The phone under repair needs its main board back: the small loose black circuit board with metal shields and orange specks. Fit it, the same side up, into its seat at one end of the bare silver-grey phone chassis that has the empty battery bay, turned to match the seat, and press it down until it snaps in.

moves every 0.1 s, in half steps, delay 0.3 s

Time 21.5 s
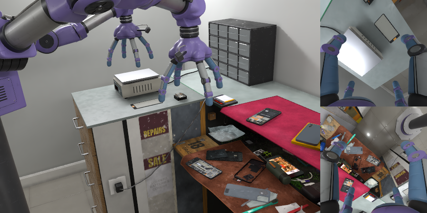C522 R520586490500600500460500592195t500390679i609500679m500609679r391500679 L457587622500600500540500408196t500610679i610500679m500390679r390500679

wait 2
R499500502502500501500
R498502506504500501500
R496504511506498502500
R494506515507498503500
R495506519510498502500
R492506525514498503500
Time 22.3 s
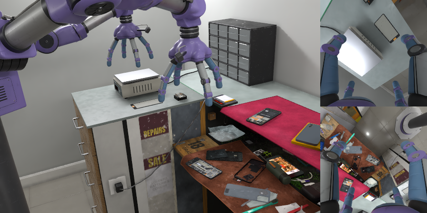C522 R520586491499600502460498592195t500390679i609500679m500609679r391500679 L457587622500600500540500408196t500610679i610500679m500390679r390500679

R490506531517498505500
R489508534519498505500
R488506536521496506500
R486504542524496505500
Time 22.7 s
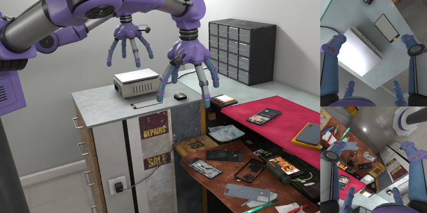C522 R519587495497600508459491591195t500390679i609500679m500609679r391500679 L457587622500600500540500408196t500610679i610500679m500390679r390500679

R486502548526498506500
R484500552529498507500
R485496554531500508500
R486492557534500507500
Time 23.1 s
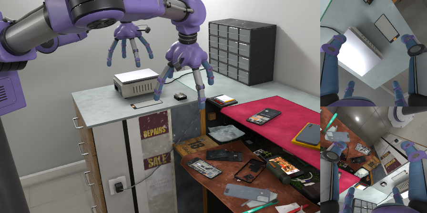C522 R515588505492596525457474587195t500390679i609500679m500609679r391500679 L457587622500600500540500408196t500610679i610500679m500390679r390500679

R487488561536502507500
R485482565539502509500
R490476565540504507500
R492468565542508508500
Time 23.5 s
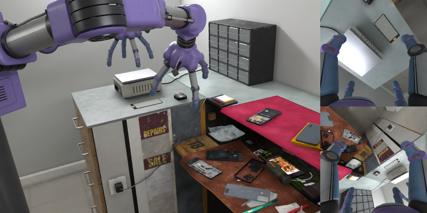C522 R511587517487588546459453578195t500390679i609500679m500609679r391500679 L457587622500600500540500408196t500610679i610500679m500390679r390500679

R496462565544510509500
R501458563546510509500
R505454560545512511500
R510448557545516511500
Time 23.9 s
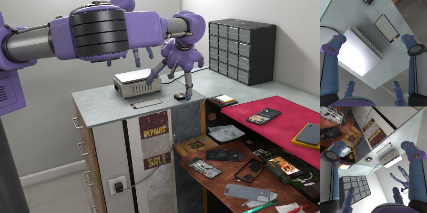C522 R509580531484570569466430563195t500390679i609500679m500609679r391500679 L457587622500600500540500408196t500610679i610500679m500390679r390500679

R516444553546520514500
R523444545546522514500
R530444538544526515500
R538446530543528517500
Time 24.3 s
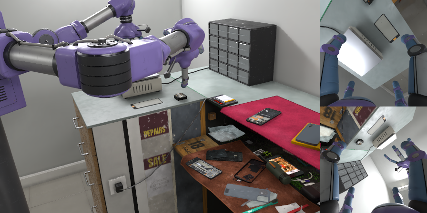C522 R510569544488544589477411540195t500390679i609500679m500609679r391500679 L457587622500600500540500408196t500610679i610500679m500390679r390500679

R543450523542530519500
R548456514541532522500
R553464508537534525500
R556474500532534528500
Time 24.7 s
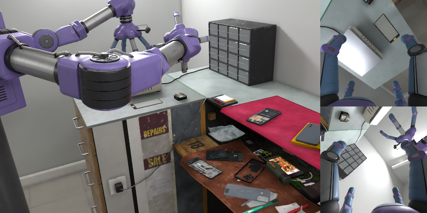C522 R517556552502514599494401514195t500390679i609500679m500609679r391500679 L457587622500600500540500408196t500610679i610500679m500390679r390500679

R557486497530534529500
R556500494528534532500
R553514491525534535500
R549528491520532538500
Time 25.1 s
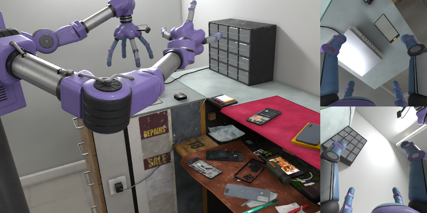C522 R529548553525492597513402489195t500390679i609500679m500609679r391500679 L457587622500600500540500408196t500610679i610500679m500390679r390500679

R542542493513530539500
R534554496508528540500
R524562499504526538500
R513568505497522535500
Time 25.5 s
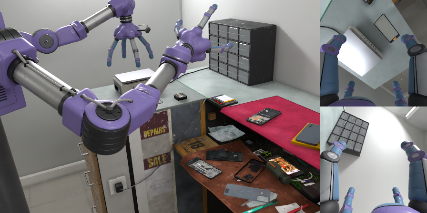C522 R541552551549488586533411468195t500390679i609500679m500609679r391500679 L457587622500600500540500408196t500610679i610500679m500390679r390500679

R503572514490516532500
R493568523484508526500
R483562532476502518500
R476552540470494510500
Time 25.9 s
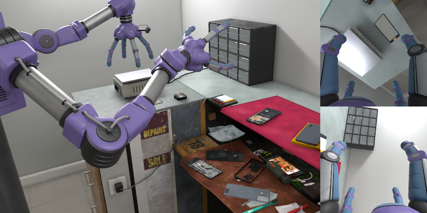C522 R546566551565503576550423461195t500390679i609500679m500609679r391500679 L457587622500600500540500408196t500610679i610500679m500390679r390500679

R469540546467488502500
R469528546468482494500
R467518545469478490500
R467512545472476489500
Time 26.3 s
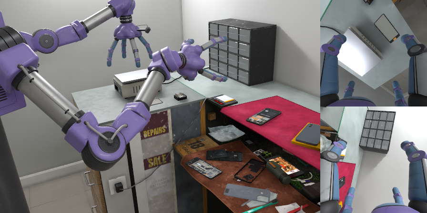C522 R542579558563523574558422476195t500390679i609500679m500609679r391500679 L457587622500600500540500408196t500610679i610500679m500390679r390500679

R467508547474474485500
R466504549472472483500
R466502549472470483500
R466502549473470481500
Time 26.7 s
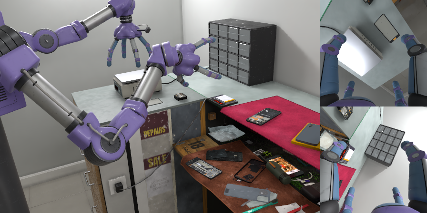C522 R534583568553535577553415503195t500390679i609500679m500609679r391500679 L457587622500600500540500408196t500610679i610500679m500390679r390500679

R466506549473468481500
R468508550469466479500
R474512546467466481500
R480516540466470482500
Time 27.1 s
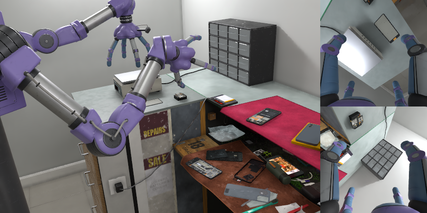C522 R526584578541544580536412530195t500390679i609500679m500609679r391500679 L457587622500600500540500408196t500610679i610500679m500390679r390500679

R486520531467474485500
R491524524466476489500
R493524517467480491500
R498524512467482491500
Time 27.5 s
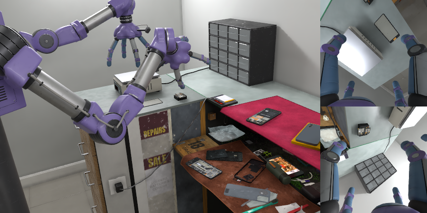C522 R520588587530557576513418557195t500390679i609500679m500609679r391500679 L457587622500600500540500408196t500610679i610500679m500390679r390500679

R499522508467484491500
R499520504468486494500
R497516501470488495500
R498514499470488495500
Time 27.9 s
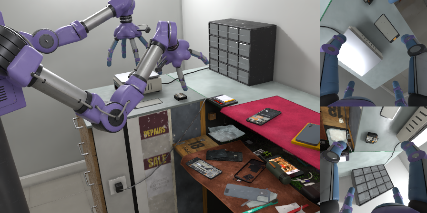C522 R519594590524572564496434575195t500390679i609500679m500609679r391500679 L457587622500600500540500408196t500610679i610500679m500390679r390500679

R499510497470488495500
R495508496472488495500
R495504496472488495500
R495502496474488496500
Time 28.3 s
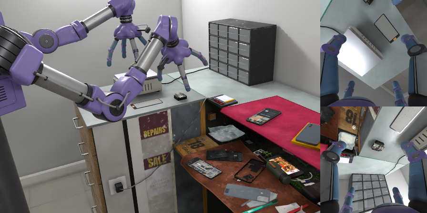C522 R519598590522584549485453587195t500390679i609500679m500609679r391500679 L457587622500600500540500408196t500610679i610500679m500390679r390500679

R495498496475490497500
R496498494477490498500
R496494494480490496500
R495494496482490497500
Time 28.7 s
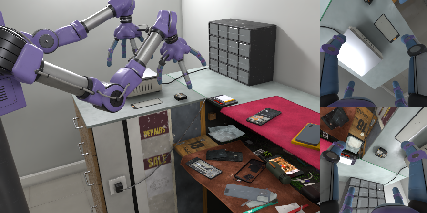C522 R518599588521592534476471593195t500390679i609500679m500609679r391500679 L457587622500600500540500408196t500610679i610500679m500390679r390500679

R495494496482490497500
R497494497484492498500
R497492497486492497500
R497492497488494498500
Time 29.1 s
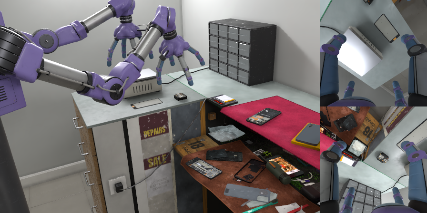C522 R517598587521595522468485594195t500390679i609500679m500609679r391500679 L457587622500600500540500408196t500610679i610500679m500390679r390500679

R497494497490494498500
R499496497492496499500
R498496499494496498500
R498496499494498498500
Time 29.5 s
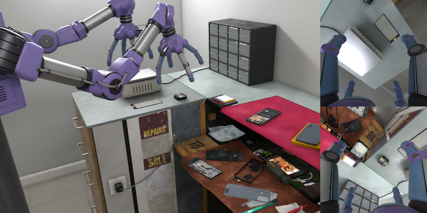C522 R516596586522597514463495593195t500390679i609500679m500609679r391500679 L457587622500600500540500408196t500610679i610500679m500390679r390500679

hold
hold
hold
Ri501500499r499500499
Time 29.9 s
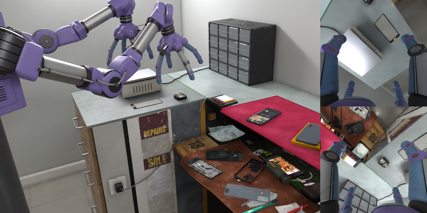C522 R516595585523597510460500592195t500390679i609500679m500609679r391500679 L457587622500600500540500408196t500610679i610500679m500390679r390500679

Ri509500496r490500496
Ri521500490r479500490
Ri526500486r474500486
Ri520500488r479500487
Ri514500490r486500490
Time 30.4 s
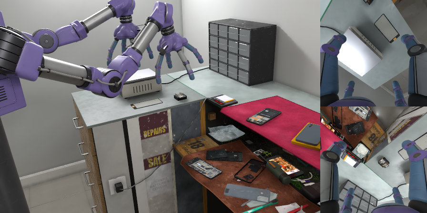C522 R516595585523597510461500592195t500390679i615500677m500609679r384500677 L457587622500600500540500408196t500610679i610500679m500390679r390500679

Ri510500493r490500492
Ri507500494
hold
Rt500509500m500491500
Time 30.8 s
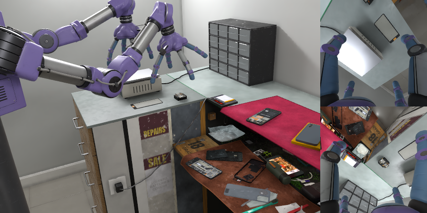C522 R516595585523597510461500592195t500390679i640500662m500609679r359500661 L457587622500600500540500408196t500610679i610500679m500390679r390500679

R499504502499498502500t500512500m500488500
R500508506t500511500m500489500
R502508507t500507500m500489500
R499506508t500505500m500489500
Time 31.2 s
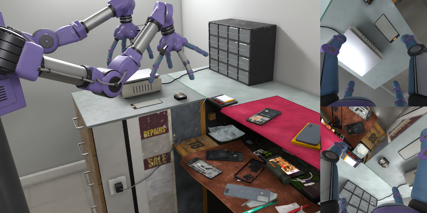C522 R516595585523597510460500592188t500396679i645500657m500604679r354500658 L457587622500600500540500408196t500610679i610500679m500390679r390500679

R497508507499502502500t500505500m500489500
R497510507t500506500m500489500
R499510508499500502500t500507500m500489500
R499512508t500508500m500489500
